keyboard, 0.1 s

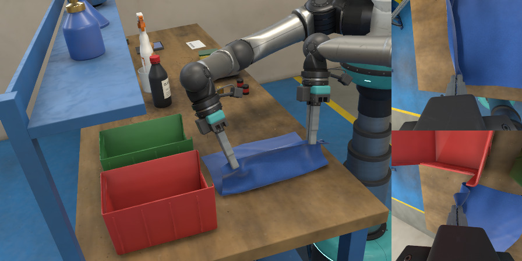R 27 541 737, 30 91 -29, -26 37 89, 2. L 232 539 805, -12 93 -34, -26 30 92, 2. Camera 622, -6 51 86, 99 12 0

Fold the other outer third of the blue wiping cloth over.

R> d2 r1 s5 k1 x2 L> d2 s6 x1
